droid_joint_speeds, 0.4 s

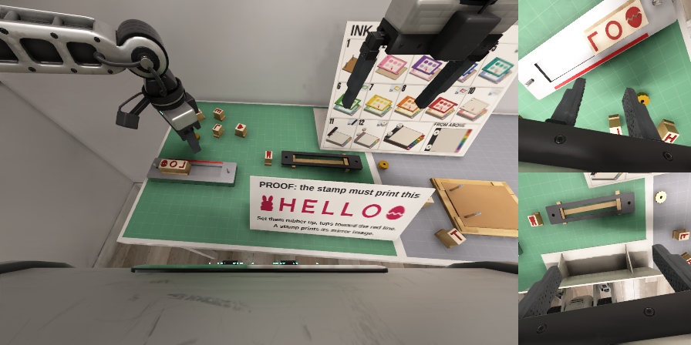R joints 90 51 -61 119 -74 115 -108, 349 -202 245, 0 0 -100, 0 -100 0, 110. L joints 104 45 -112 113 -85 75 17, 403 177 80, 0 0 -100, 74 67 0, 46. Torso joints 421. Base. Head 0 59. Camera 108 0 418, 52 0 -86, 0 -100 0

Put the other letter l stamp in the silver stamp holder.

[0.00, 0.00, 0.00, 0.00, 0.00, 0.00, 0.00, 0.00, -0.04, -0.10, 0.02, -0.16, 0.04, 0.01, 0.59, 0.58, 0.000, 0.000, 0.000, 0.000, 0.00, 0.00]
